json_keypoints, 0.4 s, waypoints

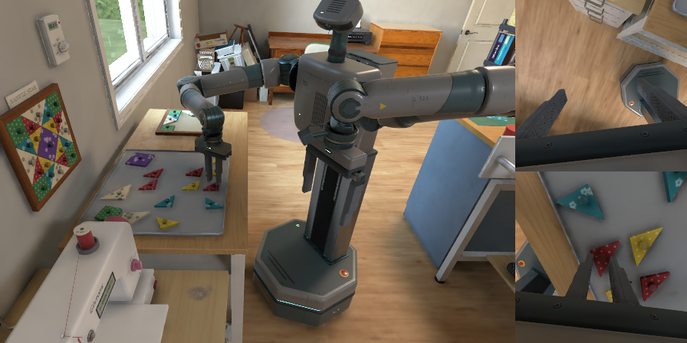R 512 -68 890, 0 -1 -100, 55 -84 1, 28. L 440 436 1118, 0 0 -100, 0 -100 0, 128. Base. Camera 897 840 1594, -45 -70 -56, -86 51 5
{"right": {"points": [512.4, -67.5, 1009.7, 499.0, -48.1, 889.6, 525.6, -88.5, 889.8]}, "left": {"points": [440.2, 435.8, 1237.8, 440.0, 361.6, 1118.0, 439.9, 509.6, 1117.7]}, "base": [0.0, 0.0, 0.000]}

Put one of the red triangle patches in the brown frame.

{"right": {"points": [513.4, -69.2, 990.3, 500.1, -49.8, 870.1, 526.7, -90.2, 870.4]}, "left": {"points": [440.1, 435.6, 1237.8, 440.1, 361.6, 1117.8, 440.0, 509.6, 1117.7]}}
